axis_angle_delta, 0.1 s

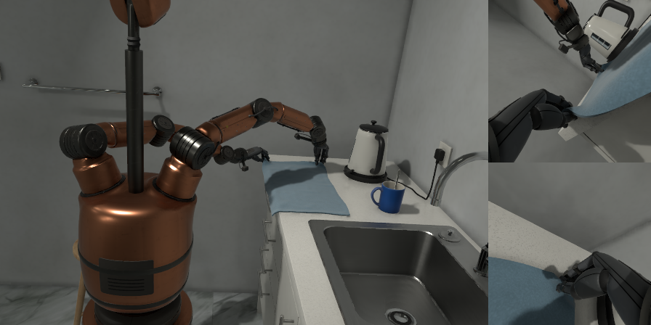R 484 -707 930, 0 0 -100, 79 -61 0, 1, tips 13 29 106, 18 43 106, 4 43 106, -10 39 102. L 485 -467 913, 37 -60 -71, -37 60 -70, 0, tips 14 -46 102, 18 -57 106, 4 -54 105, -10 -48 102. Camera -1311 -255 1590, 93 -6 -35, -4 -100 7

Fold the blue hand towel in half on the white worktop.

right position: -0.7 -0.1 2.3; rotation: -0.75 -0.65 -0.12 0.1; gripper: 0.0; thumb: 0.5 4.0 -2.3; index: -0.2 -2.2 -1.2; middle: 0.0 -1.2 -0.7; ring: 0.0 0.0 0.0
left position: -0.6 0.1 2.2; rotation: 0.76 0.60 0.26 0.1; thumb: 0.3 -2.4 -1.5; index: -0.1 2.2 -0.8; middle: 0.0 1.1 -0.4
